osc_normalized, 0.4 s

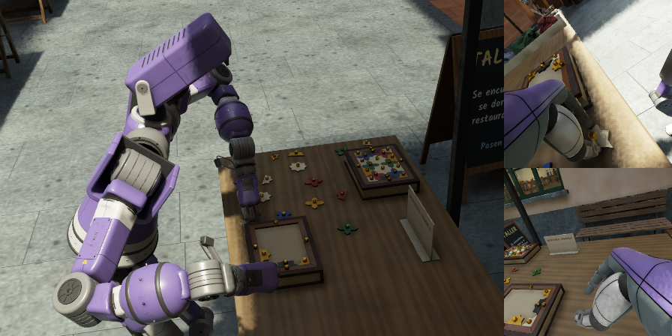R 336 -346 212, -5 71 -70, 100 6 0, 15, tips 15 26 124, 15 68 125, 6 44 74, -10 40 66. L 265 134 21, 0 0 -100, -18 98 0, 13, tips 15 -27 125, 15 -66 126, 6 -44 74, -10 -40 66. Base. Camera 438 -1413 1135, -8 85 -51, 100 4 -9

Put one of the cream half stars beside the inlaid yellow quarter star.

[0.000, 0.000, 0.000, 0.000, 0.000, 0.000, 0.70, 0.000, 0.000, 0.000, 0.000, 0.000, 0.000, 0.000, 0.000, 0.000, 0.000, 0.000, 0.000, -0.001, 0.006, -0.004, 0.000, 0.000, 0.000, 0.89, -0.001, -0.041, 0.000, 0.001, 0.033, 0.000, 0.000, 0.000, 0.000, 0.000, 0.000, 0.000, 0.000, 0.000, 0.000]
